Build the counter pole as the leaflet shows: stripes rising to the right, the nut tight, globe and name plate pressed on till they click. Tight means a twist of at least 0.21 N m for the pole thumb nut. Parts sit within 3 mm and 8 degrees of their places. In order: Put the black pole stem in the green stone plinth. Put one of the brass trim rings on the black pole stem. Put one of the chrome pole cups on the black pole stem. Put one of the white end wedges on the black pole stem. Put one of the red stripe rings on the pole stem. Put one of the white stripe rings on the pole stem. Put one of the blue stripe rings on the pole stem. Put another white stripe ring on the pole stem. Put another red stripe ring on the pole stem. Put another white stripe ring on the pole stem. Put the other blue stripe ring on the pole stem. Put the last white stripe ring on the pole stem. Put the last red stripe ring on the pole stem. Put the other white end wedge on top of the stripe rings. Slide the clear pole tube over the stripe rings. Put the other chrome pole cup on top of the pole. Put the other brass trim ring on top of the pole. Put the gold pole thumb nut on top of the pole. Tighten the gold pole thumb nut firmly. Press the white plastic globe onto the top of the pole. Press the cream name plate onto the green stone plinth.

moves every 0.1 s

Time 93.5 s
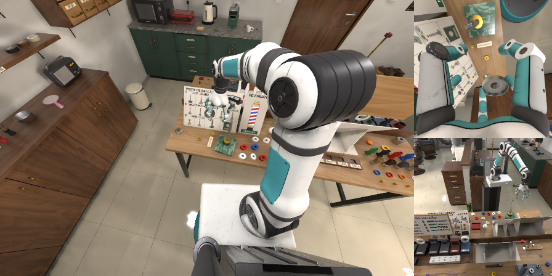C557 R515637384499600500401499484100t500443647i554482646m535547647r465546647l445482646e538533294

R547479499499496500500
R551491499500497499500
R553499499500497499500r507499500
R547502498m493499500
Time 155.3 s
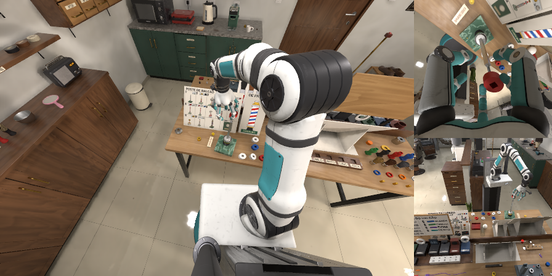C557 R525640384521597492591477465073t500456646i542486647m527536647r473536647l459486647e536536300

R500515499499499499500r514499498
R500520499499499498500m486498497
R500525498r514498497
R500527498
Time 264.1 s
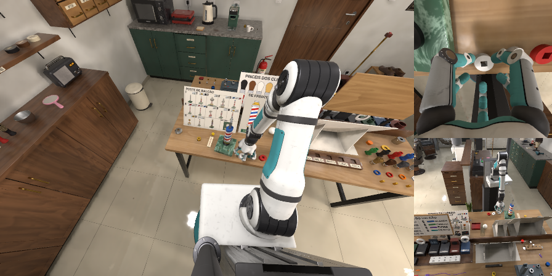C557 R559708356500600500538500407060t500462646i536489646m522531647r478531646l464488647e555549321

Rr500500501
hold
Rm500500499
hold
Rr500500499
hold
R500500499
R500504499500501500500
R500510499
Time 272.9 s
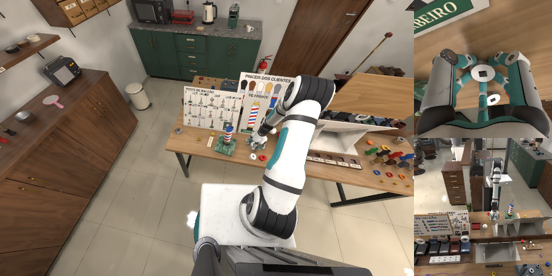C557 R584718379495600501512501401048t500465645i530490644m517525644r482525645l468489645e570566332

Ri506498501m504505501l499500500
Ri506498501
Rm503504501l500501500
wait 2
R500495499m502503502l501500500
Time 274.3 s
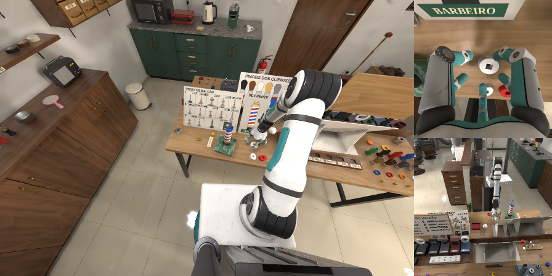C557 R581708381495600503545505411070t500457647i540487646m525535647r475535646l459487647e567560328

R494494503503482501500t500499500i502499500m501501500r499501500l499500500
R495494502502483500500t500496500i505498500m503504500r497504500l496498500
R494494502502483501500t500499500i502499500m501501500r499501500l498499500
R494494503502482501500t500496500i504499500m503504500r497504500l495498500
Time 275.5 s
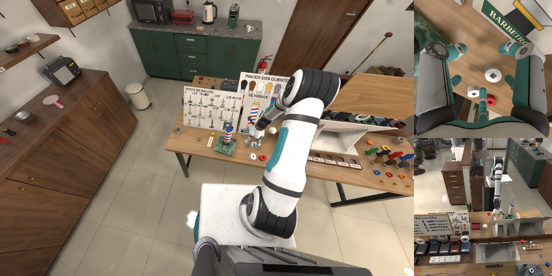C557 R575707384489599506585512449101t500441647i555482647m535547647r465547646l444482647e566559327

hold
hold
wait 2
R500504499
R500510500
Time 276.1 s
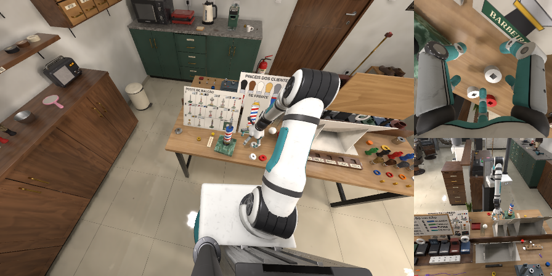C557 R575707385489599506585512449103t500440647i557481647m535548647r465548646l443482647e566559328

R500516500
R499518500
R499515500
R500509500500500500500
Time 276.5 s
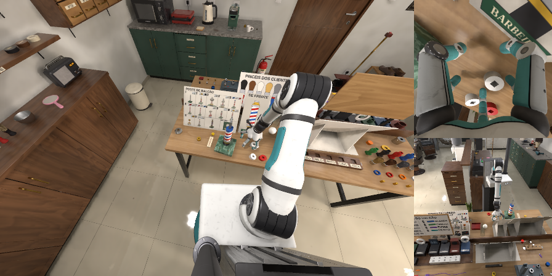C557 R575715385489599506585512449103t500440647i557481647m535548647r465548646l443482647e566564332

R500504499
hold
hold
Rt500502500i498501500m499499500r501498500l502500500
Rt500505500i495502500m497496500r503496500l505501500
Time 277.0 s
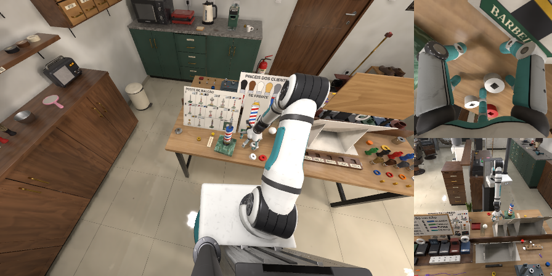C557 R575716385490599506585512449103t500441647i557481647m535548647r465548646l444482647e567565332

hold
Ri496501500m497496500r503497500
Rt500507499i491503499m494492499r506492499l509503499
Rt500501500i499500500m499499500r501500500l501500500
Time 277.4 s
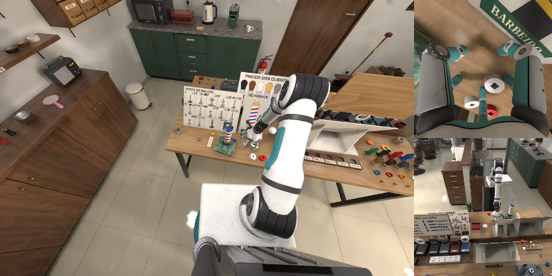C557 R575716385490599506585512449091t500446646i551483646m532543646r469543646l449483646e567565332

Rt500501500i499500500m499500500r500500501l500501500
R502499499t500502501i499500501m499499501r501499501l501501501
R502499498t500502500i497501500m498497500r502497500l503501500
R503500498t500505499i492503499m495493499r505493499l509503499
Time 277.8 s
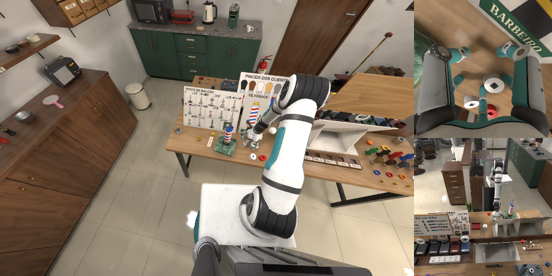C557 R575716385489599506585512449085t500449647i548484647m530541647r470541647l452484647e567565332

R503500498t500509498i487505497m491489497r508489497l514504497
Rt500509498i487504497m492490497r508489497l513504497
Rt500509499i489503498m492491498r508490498l511503498
Ri494502499r508494498l506502499
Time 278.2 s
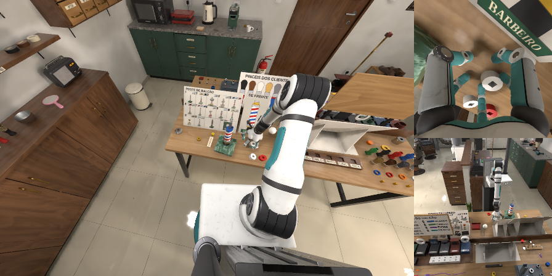C557 R576716384489599506585512449067t500459645i535489644m528531645r473531645l465489644e567565332

Rt500497502i507498503m499504502r501505502l493498503
Rm499506502
Rm499506502r501507502
R500497499m497504501r503505501
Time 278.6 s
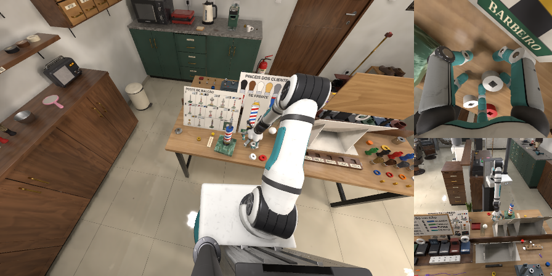C557 R576716384489599506585512449073t500456647i541487647m528535647r472535647l460487647e567565332

R500495498m496504500
R500492499r504502500
R501489499m495501499
R501487499m495499499r505499499
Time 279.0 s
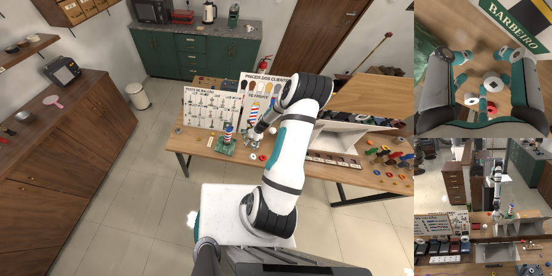C557 R576713384489599506585512449077t500456647i542487647m528539647r472539648l459487647e567563331

R500488499m495498499
R500492500m495497499r506498498
Rr506497498
R500499499m494497499r506497498
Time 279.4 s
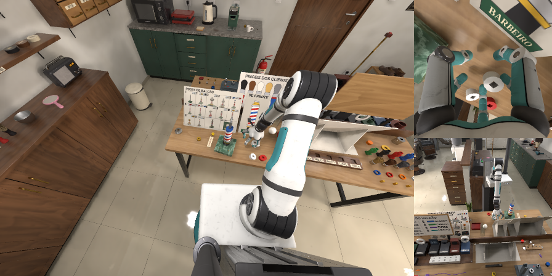C557 R576710384489599506585512449076t500456647i542487647m528538647r473538647l459487647e566561329

Rm493497499r506497499
Rm493497499
Rm493496499r507497499
hold
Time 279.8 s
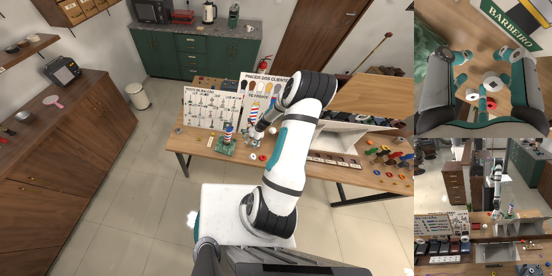C557 R576710384489599506585512449074t500456647i542487647m528536647r472536647l459487647e566561329

R500496499m492497498
R498489499500500499500r508498499
R494478499
R489464500499500497500m492498499
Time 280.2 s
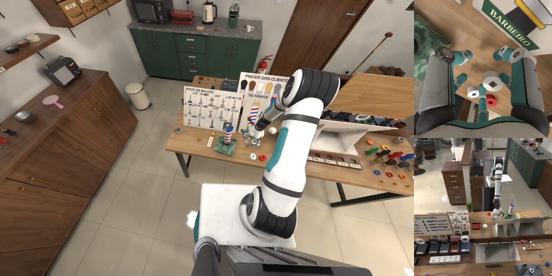C557 R574705384490599506585511449073t500456647i542487647m527535646r472536647l459487647e565558327

R485454500498500496500r509498499
R483449499498500495500m491499499
R483448499498500495500r510498498
R483447500498500495500m491499498
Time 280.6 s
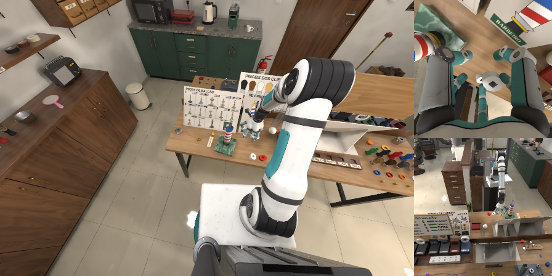C557 R568685384497600504586504449073t500456647i542487647m527535647r472536647l459487647e556545316

R482447501498500495500
R482447501497500496500m490499498r510498498
R482447500497500496500r511498498
R482447500498500495500
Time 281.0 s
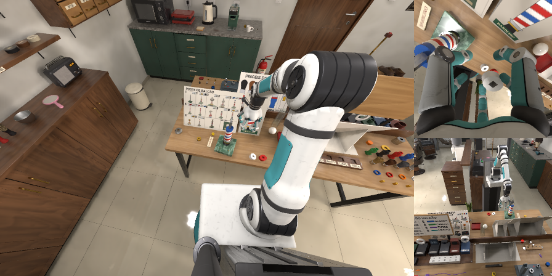C557 R560662385504600501586497449073t500456647i542487647m527535646r473535647l459487647e550537304

R483446499498500495500m489499498
R483446500498500495500
R480452500497500495500
R474462500497500495500r512498498
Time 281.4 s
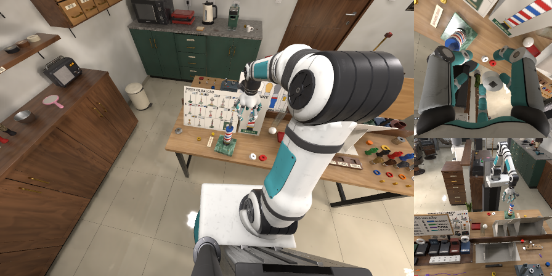C557 R552640385512599498585489449073t500456647i542487647m527535646r473535647l459487647e545533295

R465476500498500496500m488500498
R455491500498500496500
R453502500498500496500
R457508500498500496500r513498498
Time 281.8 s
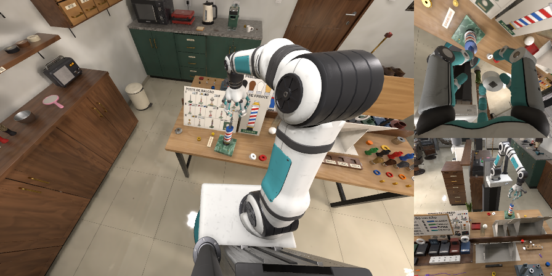C557 R535635385519598495584481449073t500456647i542487647m527536646r473535647l459487647e540533296

R469509499499500497500m488499498
R483508498
R494506498500500500500m487499498
R499505498r514499497
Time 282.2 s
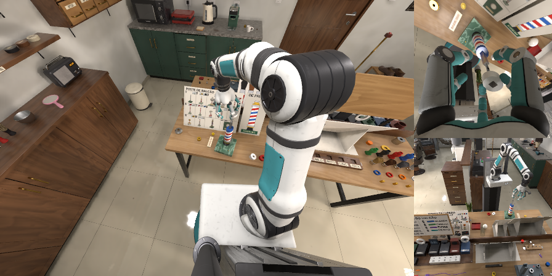C557 R526638385522597494583478450073t500456647i542487647m527536646r473535647l459487647e536535299

R500503499m487498498
hold
Rm486498498r514498497
hold
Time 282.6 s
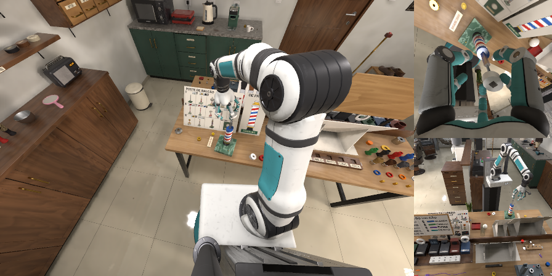C557 R525639385522597494584478450073t500456647i542487647m527536647r473536647l459487647e536535300

Rr515498497
Rm485497498
Rm485497497
hold
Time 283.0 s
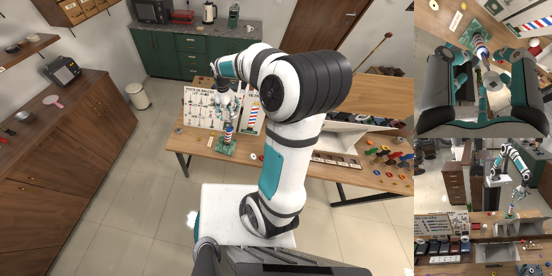C557 R525639385522597494584478450073t500456647i542487647m527536647r473536647l459487647e536535300

hold
hold
Rm484497497
R502499498r516498497
Rm484497496
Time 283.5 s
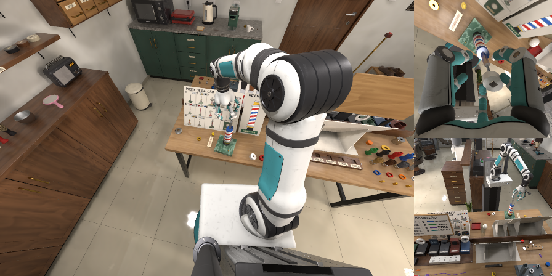C557 R525639385522597494584478450073t500456647i542487647m527536647r473536647l459487647e536535299

Rr516497497
Rm484496496
Rm484497496
Rr517497497
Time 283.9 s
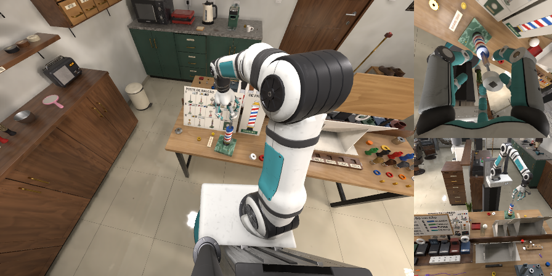C557 R525639385522597494584478450073t500456647i542487647m527535647r473536647l459487647e536535299

R501502500
R501507500499500499500m483497496r517497496
R502514500r518496496
R501521500499500499500m483497497
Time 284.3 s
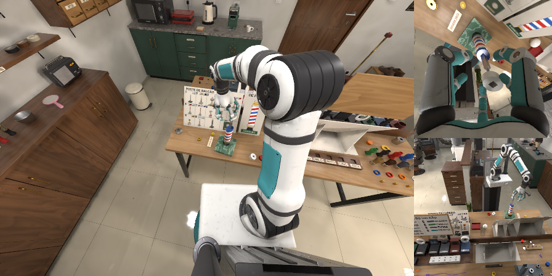C557 R526644385523597493583476450073t500456647i542487647m526535646r473536647l459487647e535536302

R501526500
R501528499
R501530498
R501531499500500499500m483497496r519496495
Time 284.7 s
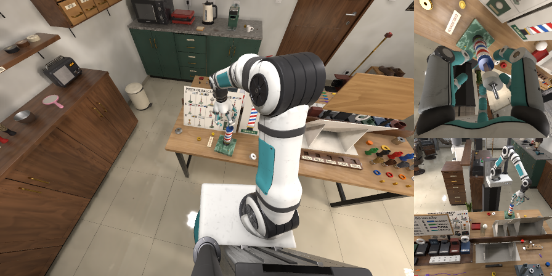C557 R526657385524597492583475450073t500456647i542487647m526535647r473536647l459487647e534540307

R501530499
R501526499r519496495
R501518499
R501511499t500499500i501499500m483499496l498499500
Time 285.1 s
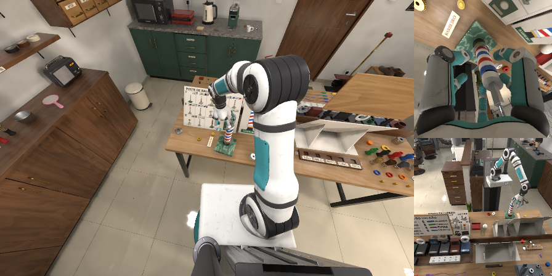C557 R526667385525597492583475450073t500456647i542487647m527536647r473536647l459487647e532544313

R499505500t500495500i505498500m485502497r516500496l495498500
R496502502t500492500i508497500m488505497r514504497l492497500
R495501503t500490500i510497500m490509498r511508498l490497500
R495500503t500489500i511497500m494511498r508510498l489497500
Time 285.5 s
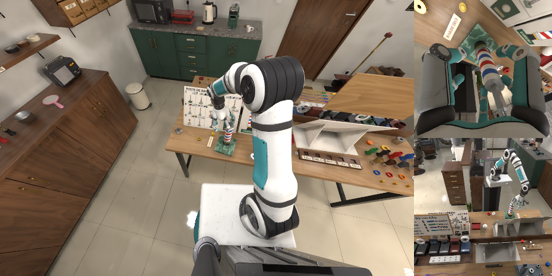C557 R524668387525597492583475450088t500447647i550484647m527544646r473544646l450484647e531545314

R495500503m495509498r506508498
R496500502t500501500i500500499m492503498r509502498l499500500
Rt500499500i501500500m496502499r508502499l499499500
Rt500496500i504499500m499502500r505503500l496499500
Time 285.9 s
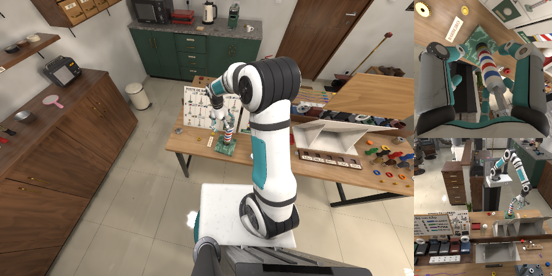C557 R522669387524597492583475450100t500443647i554483647m528552645r473551646l446482647e530546315

Rt500491500i508497500m502505500r501506500l492497500
Rm504505501r499506500
Rm504504501r497505500
Rt500499500m506500501r496503500
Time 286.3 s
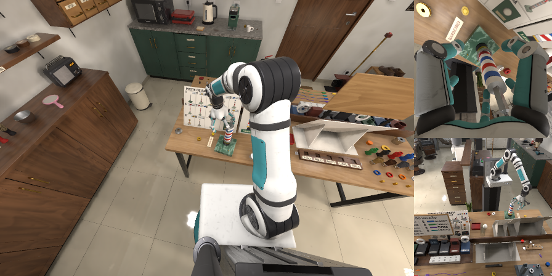C557 R522669387525597492583475450113t500435647i561480646m532556646r471557646l438480647e530546315

Rm506497500r496501500
Rt500499500i501500500m506497500r492497501
Rt500496500i504499500m505501500r491499501l496499500
Ri505499500m504503500
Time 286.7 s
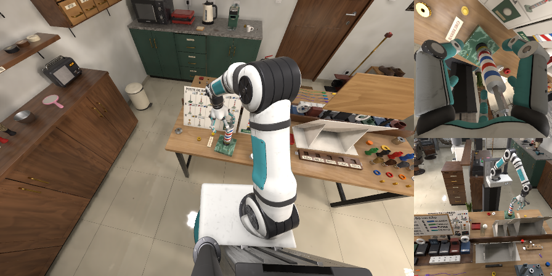C557 R522669387525597492583475450118t500433647i563480646m539554647r462556647l436479647e530546315

Rt500497500i504499500
hold
Rt500499500
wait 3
R496494502
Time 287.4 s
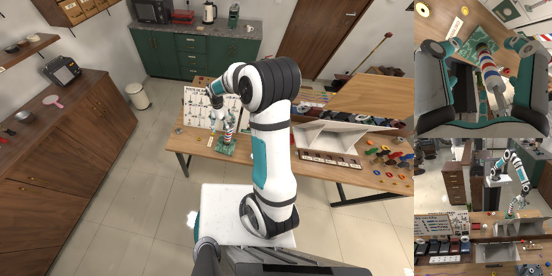C557 R522669387525597492583475450123t500431647i566479646m541556647r460556647l435479647e530546315

R491489505
R485483510500499500500
R481479514500498500500
R487481516500495500500
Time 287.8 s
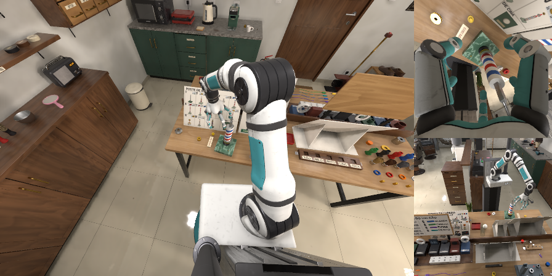C557 R515661393525597493584475452123t500431647i566479646m541556647r460556647l435479647e528546315

R498487517500491501500t500501500i499500500m500499500r500499500
R510494517500486501500
R518499516500483502500l501500500
R522502516500481502500
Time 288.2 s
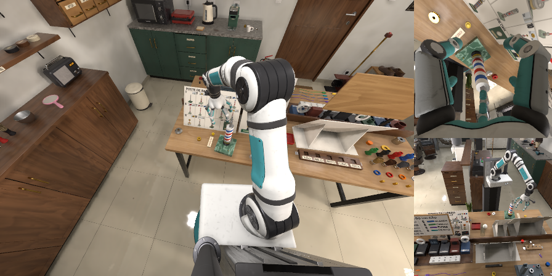C557 R519660400524597497593476471122t500431647i565479646m541556647r460556647l435479647e529548317

R523502516500481502500t500501500i499500500m499499500
R523502517500481502500t500503500i495502500m497496500r502496500l504501500
R523502517501481502500t500501500i499500500m499499500r500499500l501500500
R523502516501481501500t500502500i496501500m498497500r502498500l503501500
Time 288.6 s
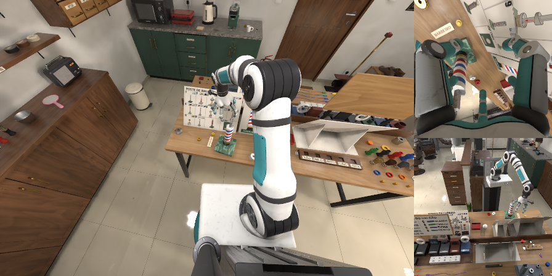C557 R529661408521598504598479499117t500433647i563480646m539554647r461554647l437479647e533548319

R523502513500481501500t500500499i501500500m500501500r500501500l499500500
R524502507500481502500t500500499i501500500
R525501501500482502500t500499500i501500500m500501500r500500499l499500500
R526499493500482501500t500500501
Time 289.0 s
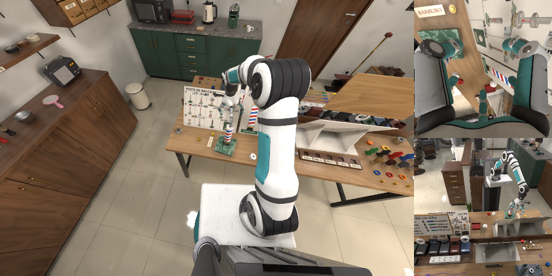C557 R539662411517598509595481526117t500433646i563480646m539554647r461554646l437479647e538548319

R526498488499481501500m500499500r500499500l501500500
R526498486499481501500t500501500
R527499487499481501500t500501500i499500500
R527500487499481501500
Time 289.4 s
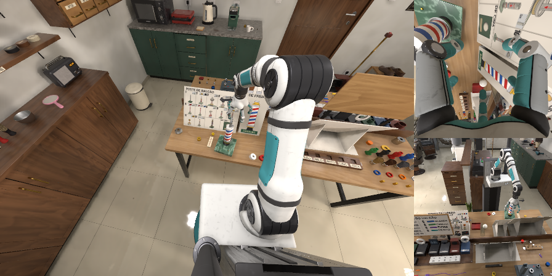C557 R550662406513598512584483552116t500434647i563480646m539553647r461553647l437479647e543544315

R527499487499481501500t500501500m499499500r501499500
R527499486499481501500t500503500i496501500m497496500r503497500l503501500
R527499486498482501500t500506500i490503500m494492500r506492500l509503500
R527499486498482501500t500499500i499501500m499499500r501499500l500501500
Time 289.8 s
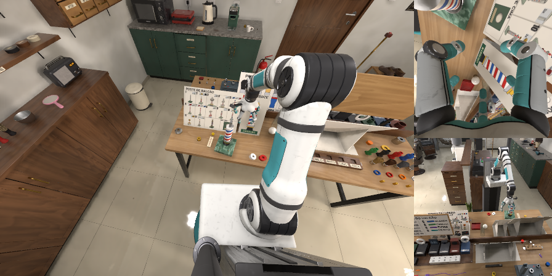C557 R561662401508599512566486573105t500438647i557481646m535548647r465549647l442481647e549541311

R527499487499481501500t500499500i502499500m502502500r499502500l498500500
R525502486499481501500m503504500r497504500
R522505484498481501500i502499500m501502500r499502500l499499500
R519509483498481500500
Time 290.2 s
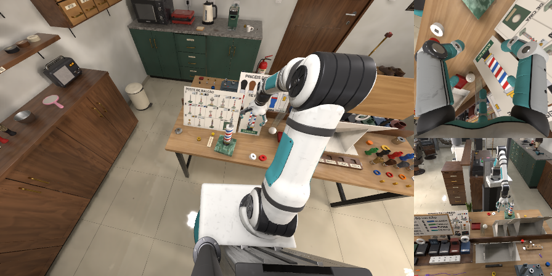C557 R570664395503599512543488589112t500436647i560480646m537552647r463552647l439480647e553540308

R517513482498481499500t500501500r500499500l501500500
R515515481498481499500
R514516481499481499500
R514516480499481499500
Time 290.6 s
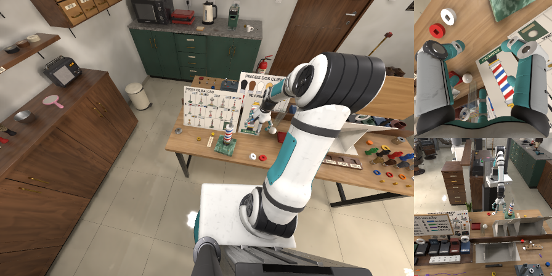C557 R576671387501599510516490598111t500437647i560480647m537552647r462551647l439480647e557540307

R514515480498482499500t500501500i499501500m500499500r501499500
R514515481498482499500t500502500i496502500m498496500r503497500l503501500
R514516480498481499500t500506500i490503500m494492500r506492500l509503500
R514516480499481499500t500501500i498500500m499499500r501499500l501500500
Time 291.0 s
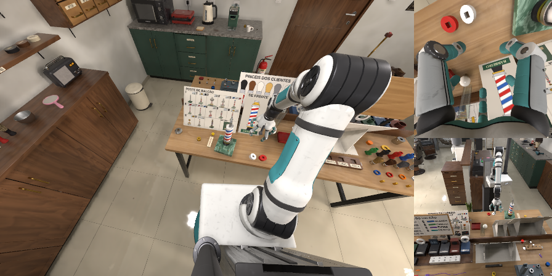C557 R582678379500600508488492599101t500440647i555482647m534547647r466547647l444482647e560541308

R514516480498481499500i502499500r499502500
R514516481498481499500
R514516480498481499500l499500500
R514516480499482499500i501500500
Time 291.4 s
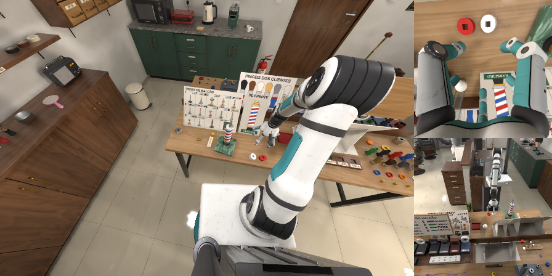C557 R588685371499600505461495592106t500439647i558481647m536549647r464550647l442481647e564542309

R514515481499482499500
R514515480498481498500
R515515480498481498500t500501500r500499500
R515516480499481499500
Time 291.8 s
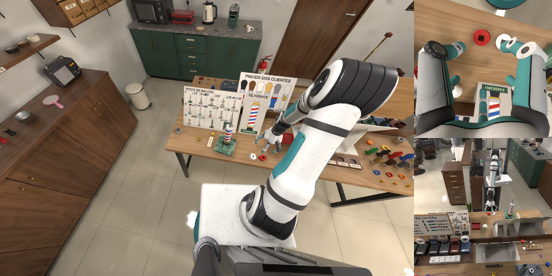C557 R594692363500600503437498577106t500439647i558481647m536549647r464550647l442481647e569544310

R514516481499481499500
R513516481498482499500
R513516481498482499500t500501500i499500500m499499500r501499500l501500500
R513516481498482499500t500503500i496501500m497496500r503497500l504501500
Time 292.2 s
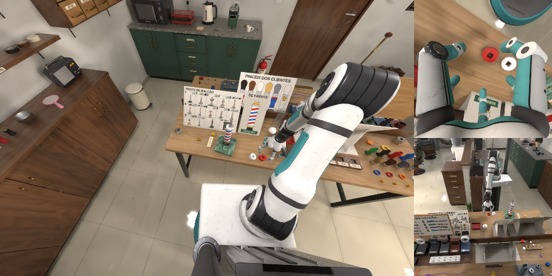C557 R600699355500600500418500557105t500440647i558481647m536549647r464549647l442481647e574547311

R512516482499483499500t500507499i490503499m494492499r506492499l509503499
R509515485499486499500t500499500i500501500m501500500r499500500l500500499
R507514489499490499500t500498500i503499500m502503500r498502500l498499500
R504510495500495499500
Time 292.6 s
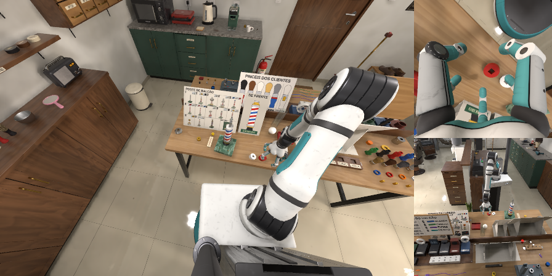C557 R604706350501600499409502541102t500441647i556482646m535547646r465547647l444482647e579551313

R501506498t500499500i502499500m501502500
R500503499l499500500
hold
R500499499
hold
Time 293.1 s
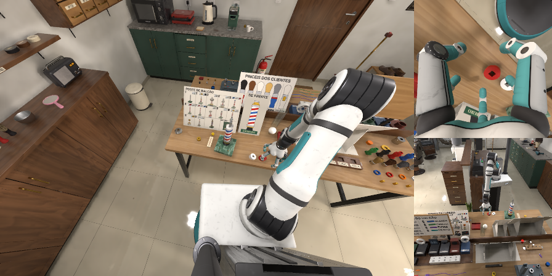C557 R604707349502600499409502540103t500440647i557481646m535548646r465548647l443481647e579552314

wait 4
R499499500
hold
hold
hold
